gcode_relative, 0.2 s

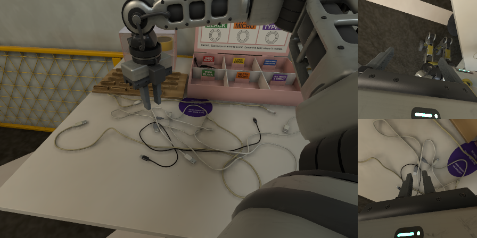R 442 -241 85, 1 0 -100, 8 -100 0, 24. L 234 330 412, 0 0 -100, 0 -100 0, 110. Base. Head -40 42. Camera 104 -54 363, 57 -48 -67, -64 -77 0

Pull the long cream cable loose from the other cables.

T1 G91 G1 X-38.7 Y9.6 Z3.7 A-0.1 B-0.2 C17.6 S24.1
